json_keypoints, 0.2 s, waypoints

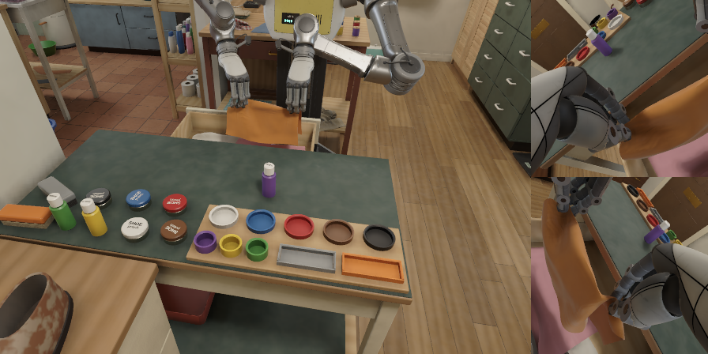R 528 -169 876, 7 -5 -100, 83 55 3, 0, tips 19 54 132, 24 68 135, 6 63 135, -11 62 131. L 533 11 874, 4 5 -100, -100 7 -4, 0, tips 19 -51 133, 25 -66 134, 6 -60 136, -11 -58 131. Base. Camera 1506 62 1376, -77 -11 -63, -15 99 0
{"right": {"points": [518.9, -163.2, 995.9, 519.2, -174.5, 876.0, 535.8, -163.5, 876.7], "thumb": [19.2, 53.8, 132.4], "index": [23.9, 68.5, 134.7], "middle": [6.4, 63.3, 134.9], "ring": [-11.0, 62.1, 131.3]}, "left": {"points": [528.3, 4.9, 993.4, 523.4, 12.0, 873.3, 543.4, 10.5, 874.0], "thumb": [18.7, -51.4, 133.5], "index": [24.8, -66.2, 134.3], "middle": [6.3, -59.7, 135.8], "ring": [-11.3, -58.1, 131.3]}, "base": [0.0, 0.0, 0.000]}

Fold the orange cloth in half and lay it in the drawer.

{"right": {"points": [541.9, -163.3, 1021.7, 544.2, -174.7, 901.8, 559.7, -162.0, 902.6], "thumb": [21.8, 77.4, 119.5], "index": [22.6, 54.6, 130.1], "middle": [6.5, 55.1, 131.0]}, "left": {"points": [550.8, 4.8, 1020.5, 548.0, 11.8, 900.4, 567.9, 10.3, 901.5], "thumb": [21.7, -78.2, 119.7], "index": [22.6, -52.9, 129.2], "middle": [5.7, -48.2, 130.4]}, "base": [0.0, 0.1, 0.000]}
